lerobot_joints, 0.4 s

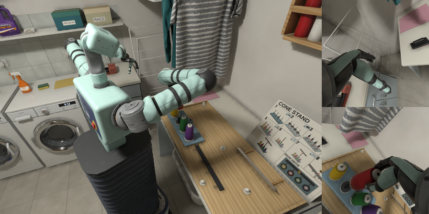R joints 102 40 -91 116 92 -98 141, 435 -30 253, 0 0 -100, 99 -15 0, 37, tips 13 13 104, 20 64 105, 5 62 105. L joints 49 117 -55 127 88 -59 79, 382 443 290, 0 0 -100, -94 -34 0, 81, tips 13 10 103, 18 -89 104, 3 -90 105. Torso joints 361. Base. Camera -172 -702 861, 45 66 -60, 80 -60 -6
{"right_j1.pos": 101.7, "right_j2.pos": 40.3, "right_j3.pos": -91.2, "right_j4.pos": 116.1, "right_j5.pos": 92.2, "right_j6.pos": -98.4, "right_j7.pos": 140.8, "right_grip.pos": 46, "right_thumb_x.pos": 13.0, "right_thumb_y.pos": 12.9, "right_thumb_z.pos": 104.5, "right_index_x.pos": 20.4, "right_index_y.pos": 63.6, "right_index_z.pos": 105.1, "right_middle_x.pos": 4.8, "right_middle_y.pos": 61.8, "right_middle_z.pos": 105.0, "left_j1.pos": 49.0, "left_j2.pos": 117.2, "left_j3.pos": -54.8, "left_j4.pos": 127.3, "left_j5.pos": 88.1, "left_j6.pos": -58.8, "left_j7.pos": 79.3, "left_grip.pos": 100, "left_thumb_x.pos": 12.7, "left_thumb_y.pos": 10.4, "left_thumb_z.pos": 103.3, "left_index_x.pos": 17.8, "left_index_y.pos": -89.0, "left_index_z.pos": 104.3, "left_middle_x.pos": 3.4, "left_middle_y.pos": -89.5, "left_middle_z.pos": 105.2, "t1.pos": 361.1, "forward.pos": 0.0, "left.pos": 0.0, "turn_left.pos": 0.0}

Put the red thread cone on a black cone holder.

{"right_j1.pos": 99.3, "right_j2.pos": 38.9, "right_j3.pos": -92.6, "right_j4.pos": 115.7, "right_j5.pos": 88.7, "right_j6.pos": -97.8, "right_j7.pos": 142.0, "right_grip.pos": 28, "right_thumb_x.pos": 13.9, "right_thumb_y.pos": 31.3, "right_thumb_z.pos": 100.7, "right_index_x.pos": 19.8, "right_index_y.pos": 55.5, "right_index_z.pos": 104.0, "right_middle_x.pos": 4.8, "right_middle_y.pos": 51.8, "right_middle_z.pos": 102.0, "left_j1.pos": 49.0, "left_j2.pos": 117.2, "left_j3.pos": -54.8, "left_j4.pos": 127.3, "left_j5.pos": 88.1, "left_j6.pos": -58.8, "left_j7.pos": 79.3, "left_grip.pos": 100, "left_thumb_x.pos": 12.7, "left_thumb_y.pos": 10.3, "left_thumb_z.pos": 103.3, "left_index_x.pos": 17.8, "left_index_y.pos": -89.0, "left_index_z.pos": 104.3, "left_middle_x.pos": 3.4, "left_middle_y.pos": -89.5, "left_middle_z.pos": 105.3, "t1.pos": 361.1, "forward.pos": 0.0, "left.pos": 0.0, "turn_left.pos": 0.0}
